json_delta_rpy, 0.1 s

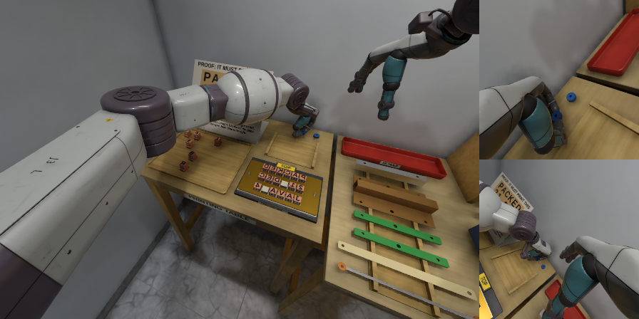R 685 -369 254, 0 0 -100, 100 0 0, 119, tips 21 -14 152, 30 130 154, 6 130 154. L 859 -300 3, 0 0 -100, -64 77 0, 9, tips 24 -36 133, 26 -77 135, 8 -55 81. Base. Head -3 46. Camera 243 -4 495, 70 -3 -72, -5 -100 0

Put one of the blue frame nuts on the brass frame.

{"left": {"position": {"x": 0.0, "y": 1.0, "z": 3.5}, "grip": 0.00}}
